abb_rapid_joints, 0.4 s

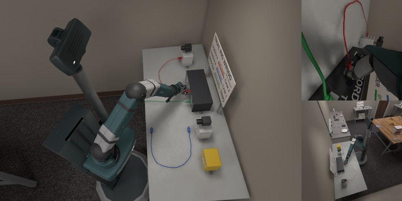R joints -73 47 95 -17 -67, 289 657 915, 68 33 -65, -50 86 -9, 15, tips 18 27 124, 17 68 126, 7 45 64. Torso joints 644. Base. Camera 460 -132 2024, -29 46 -84, 90 44 -6
MoveAbsJ [-72.8,47.1,95.1,-17.0,-66.8], vmax, fine, tool0;
g_MoveTo 14.7;
Set_thumb [17.9,26.6,124.1];
Set_index [16.5,67.9,125.7];
Set_middle [6.6,44.8,63.8];
Set_torso [643.9];
Set_base [0.0,0.0,0.0];

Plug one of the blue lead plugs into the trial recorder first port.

MoveAbsJ [-73.9,44.2,98.5,-17.3,-65.8], vmax, fine, tool0;
g_MoveTo 34.2;
Set_thumb [16.4,12.4,124.0];
Set_index [15.5,81.0,125.2];
Set_middle [6.6,43.5,72.8];
Set_base [-0.3,0.0,0.1];
